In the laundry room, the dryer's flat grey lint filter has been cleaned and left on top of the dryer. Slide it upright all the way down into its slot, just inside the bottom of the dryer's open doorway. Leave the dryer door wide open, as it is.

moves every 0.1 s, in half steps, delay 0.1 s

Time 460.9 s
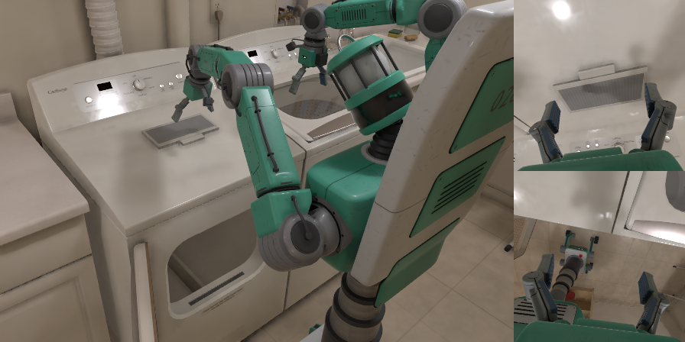C533 R547628569499600500578500563116e617557522 L456656568481596520424499435116e500591479

L497514507
L497506501
hold
hold
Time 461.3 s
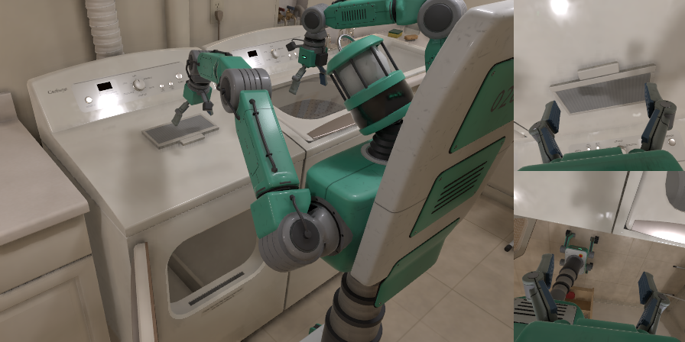C533 R547628569499600500578500563116e617557522 L455659570481596521424499435116e499595481

R501496498
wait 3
R500496496 L502496494
R501494494 L502494494
L502494494
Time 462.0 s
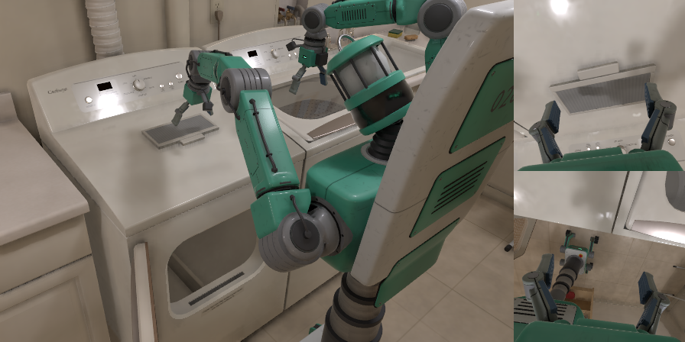C533 R548627569499600500578500563116e617557522 L455659570481596521424499435116e499595481

R502496496
hold
hold
L498518495
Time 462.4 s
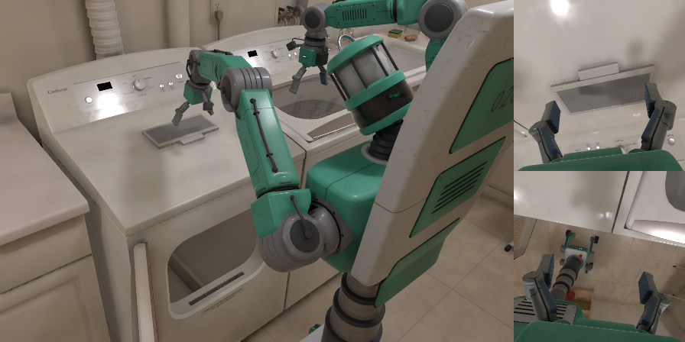C533 R548627569499600500578500563116e618557522 L456659570481596521424499435116e499594481

L499538493
L499558493
L499566493500502500500
L500562496
